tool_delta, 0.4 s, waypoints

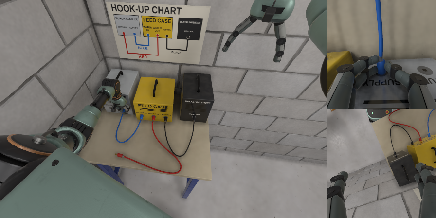R 268 231 425, 0 100 -1, -88 0 47, 126, tips 0 -75 146, 12 74 147, -12 74 147. L -254 722 589, 3 99 11, -97 0 25, 9, tips 0 13 145, 12 -13 146, -12 -13 147. Base. Camera 1603, 0 77 64, 100 0 0

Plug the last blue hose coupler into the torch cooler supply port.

R501499500500500500500 L502500499500500500515t500509501i500491501m500491500 B500500500
